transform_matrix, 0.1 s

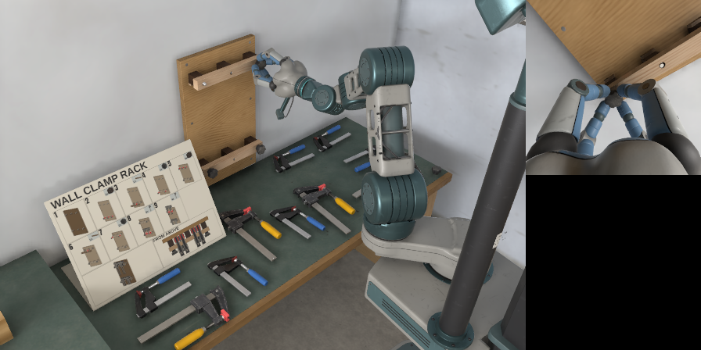R 766 51 415, 99 11 0, -2 18 98, 24, tips 0 -21 157, 22 0 157, 0 22 157, -21 0 157. Base. Camera -404 855 1119, 65 -45 -61, -56 -83 0
matrix: -0.110 -0.017 0.994 0.766 0.977 0.182 0.111 0.051 -0.183 0.983 -0.004 0.415; gripper: 0.024; thumb: 0.000 -0.021 0.157; index: 0.022 0.000 0.157; middle: 0.000 0.022 0.157; ring: -0.021 0.000 0.157
base: 0.000 0.000 0.000

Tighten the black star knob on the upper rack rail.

matrix: -0.108 0.031 0.994 0.767 0.965 -0.239 0.113 0.052 0.241 0.971 -0.004 0.416; gripper: 0.009; thumb: 0.000 -0.010 0.152; index: 0.003 0.000 0.149; middle: 0.000 0.004 0.148; ring: -0.003 0.000 0.149
